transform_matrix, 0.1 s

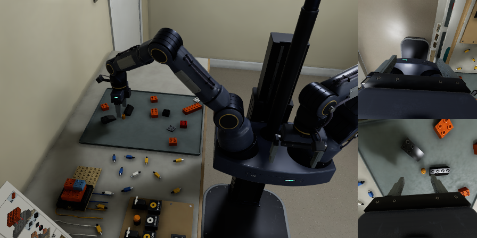R -78 -659 74, 0 1 -100, -100 2 0, 70. L 308 -21 264, 0 0 -100, 0 -100 0, 110. Base. Camera 945 -304 906, -77 -7 -64, -12 99 4
right matrix: -0.023 -1.000 0.002 -0.078 -1.000 0.023 0.006 -0.659 -0.006 -0.002 -1.000 0.074; gripper: 0.070
left matrix: 1.000 0.000 -0.002 0.308 0.000 -1.000 0.001 -0.021 -0.002 -0.001 -1.000 0.264; gripper: 0.110
base: 0.000 0.000 0.000

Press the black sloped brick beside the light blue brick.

right matrix: -0.032 -0.999 0.002 -0.122 -0.999 0.032 0.007 -0.653 -0.007 -0.001 -1.000 0.064; gripper: 0.075
left matrix: 1.000 0.000 0.000 0.308 0.000 -1.000 0.001 -0.021 0.000 -0.001 -1.000 0.264
base: 0.000 0.000 0.001
